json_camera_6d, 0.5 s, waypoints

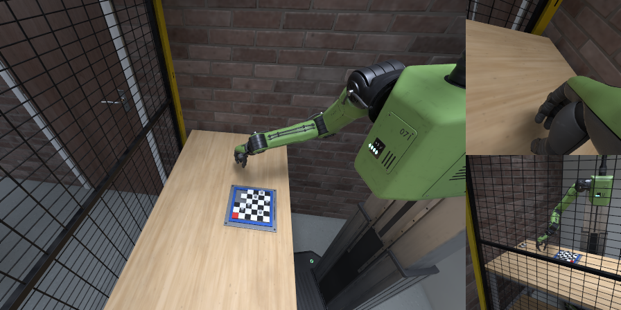R 42 41 1050, 1 74 67, -48 -58 65, 22, tips 15 28 125, 24 66 126, 6 65 125, -10 40 66. Base. Camera 803, 0 -74 -67
{"arm": {"position": [0.042, 0.041, 1.050], "rotation": [-0.878, 0.331, -0.346, -0.479, -0.584, 0.655], "gripper": 0.022, "thumb": [0.015, 0.028, 0.125], "index": [0.024, 0.066, 0.126], "middle": [0.006, 0.065, 0.125], "ring": [-0.010, 0.040, 0.066]}, "base": [0.000, 0.000, 0.000]}

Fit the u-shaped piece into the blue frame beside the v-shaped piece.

{"arm": {"position": [0.020, -0.016, 1.108], "rotation": [-0.994, -0.045, 0.101, 0.104, -0.693, 0.714], "gripper": 0.022, "thumb": [0.015, 0.028, 0.125], "index": [0.024, 0.066, 0.126], "middle": [0.006, 0.065, 0.125], "ring": [-0.010, 0.040, 0.066]}, "base": [0.000, 0.000, 0.000]}
